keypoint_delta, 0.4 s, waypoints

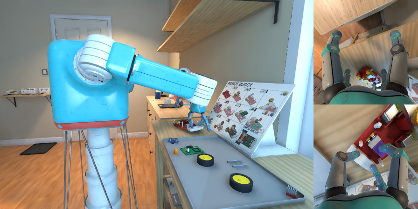R 206 259 837, -5 99 10, 88 -1 48, 39, tips 0 -27 124, 46 0 123, 0 25 123, -93 0 111. L 187 197 1113, 0 100 0, 85 0 53, 126, tips 0 73 123, 72 0 123, 0 -73 123, -72 0 123. Base. Camera 1111, 0 17 98, 100 1 0

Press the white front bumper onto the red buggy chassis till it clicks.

R500514501496500496504500500t500502497i500500500m500505502r500500500 L502500501499501500499500500t500500499i500500500m500500500r500500500 B500500501
